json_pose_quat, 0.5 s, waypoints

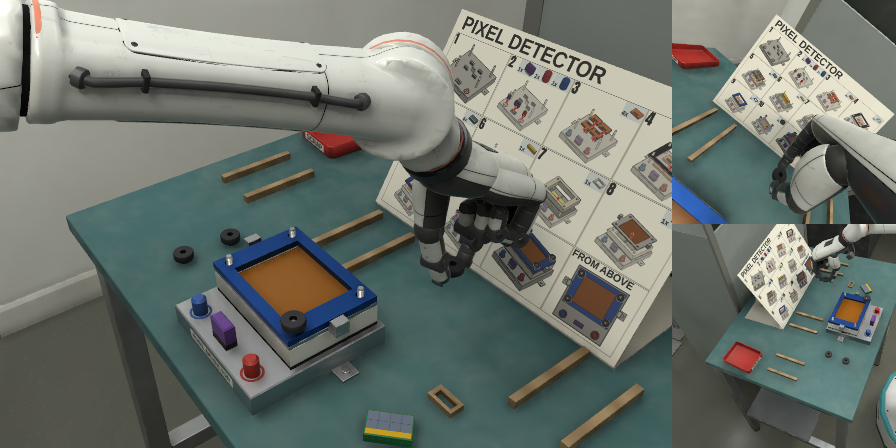R 634 -211 98, 0 1 -100, 99 -13 -1, 10, tips 22 43 177, 22 85 178, 10 64 89, -14 61 80, -31 59 72. Base. Camera 68 -517 611, 61 52 -59, 64 -77 -2
{"arm": {"position": [0.634, -0.211, 0.098], "rotation": [0.006, -0.752, -0.659, -0.002], "gripper": 0.010, "thumb": [0.022, 0.043, 0.177], "index": [0.022, 0.085, 0.178], "middle": [0.010, 0.064, 0.089], "ring": [-0.014, 0.061, 0.080], "little": [-0.031, 0.059, 0.072]}, "base": [0.000, 0.000, 0.000]}

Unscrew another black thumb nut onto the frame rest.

{"arm": {"position": [0.632, -0.211, 0.064], "rotation": [0.000, -0.818, -0.575, -0.001], "gripper": 0.000, "thumb": [0.022, 0.053, 0.174], "index": [0.023, 0.076, 0.175], "middle": [0.009, 0.064, 0.089], "ring": [-0.015, 0.061, 0.080], "little": [-0.030, 0.059, 0.073]}}
